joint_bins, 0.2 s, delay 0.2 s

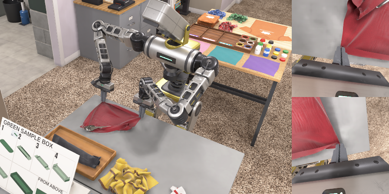R joints 70 93 -109 139 -129 59 -128, 256 -327 842, 17 1 -99, 8 -100 0, 2. L joints 61 1 -100 116 51 -99 120, 231 -56 841, 17 1 -99, 8 -100 0, 2. Torso joints 432. Base. Camera 1328 688 1952, -67 -44 -59, -58 81 5

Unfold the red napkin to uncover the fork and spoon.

128 128 128 128 128 128 128 0 128 129 127 129 127 128 128 39 128 128 128 128
